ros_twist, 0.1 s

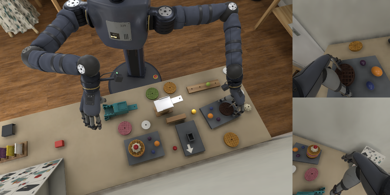R 568 10 261, 0 0 -100, 100 0 0, 96, tips 15 -12 123, 21 106 124, 4 106 125, -13 107 122, -28 104 102. L 390 628 37, 21 -17 -96, -62 -78 0, 94, tips 15 8 124, 23 -98 127, 6 -104 125, -10 -41 65, -21 -39 59. Camera 746 233 932, -37 -6 -92, -13 99 -2

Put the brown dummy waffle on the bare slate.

right_twist: {linear: {x: 0.000, y: 0.000, z: 0.000}, angular: {x: 0.00, y: 0.00, z: 0.00}}
right_gripper: {position: 0.096}
right_thumb: {thumb_x: 0.000, thumb_y: 0.000, thumb_z: 0.000}
right_index: {index_x: 0.000, index_y: 0.000, index_z: 0.000}
right_middle: {middle_x: 0.000, middle_y: 0.000, middle_z: 0.000}
right_ring: {ring_x: 0.000, ring_y: 0.000, ring_z: 0.000}
right_little: {little_x: 0.000, little_y: 0.000, little_z: 0.000}
left_twist: {linear: {x: 0.004, y: -0.001, z: 0.167}, angular: {x: 0.00, y: 0.00, z: 0.00}}
left_gripper: {position: 0.094}
left_thumb: {thumb_x: 0.000, thumb_y: 0.000, thumb_z: 0.000}
left_index: {index_x: 0.000, index_y: 0.000, index_z: 0.000}
left_middle: {middle_x: 0.000, middle_y: 0.000, middle_z: 0.000}
left_ring: {ring_x: 0.000, ring_y: 0.000, ring_z: 0.000}
left_little: {little_x: 0.000, little_y: 0.000, little_z: 0.000}
